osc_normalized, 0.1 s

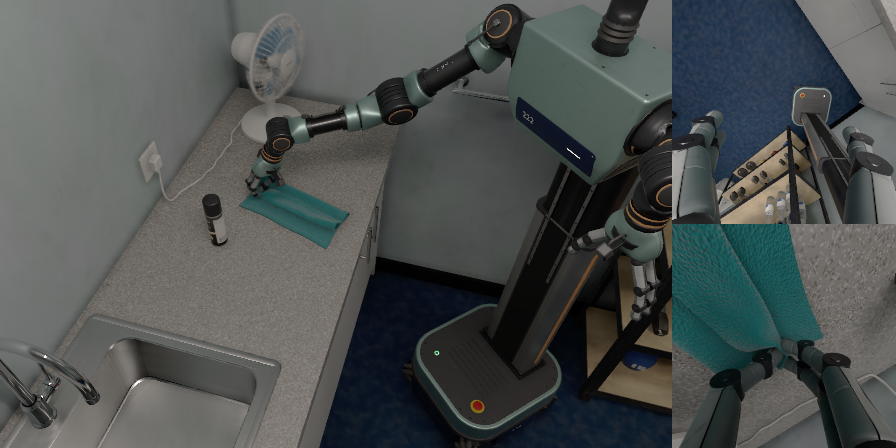R 610 -544 38, 26 -22 -94, 96 16 23, 0, tips 0 -10 146, 12 5 147, -12 5 148. L 315 326 443, 0 0 -100, 0 -100 0, 126, tips 0 75 145, 12 -74 147, -12 -74 147. Camera 1008 593 1211, -34 -58 -74, -87 49 1

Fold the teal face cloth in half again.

[0.000, 0.000, 0.000, 0.000, 0.000, 0.000, 1.00, 0.000, 0.000, 0.000, 0.000, 0.000, 0.000, 0.000, 0.000, 0.000, -0.003, -0.001, 0.001, 0.000, 0.000, 0.000, -1.00, 0.000, 0.000, 0.000, 0.000, 0.000, 0.000, 0.000, 0.000, 0.000]
